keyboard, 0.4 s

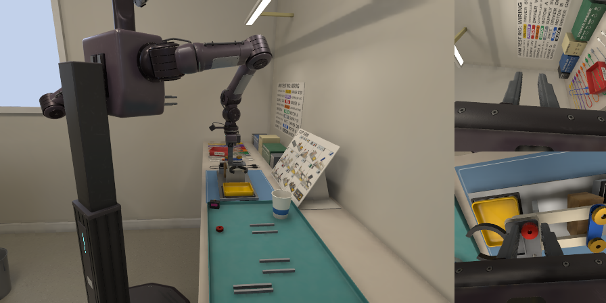R 20 338 1145, 0 100 0, -4 0 100, 33. L -293 91 1432, 89 -1 46, 0 100 0, 24. Base. Camera 1349, 0 26 97, 100 -2 0

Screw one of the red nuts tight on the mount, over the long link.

R> f1 w1 x14
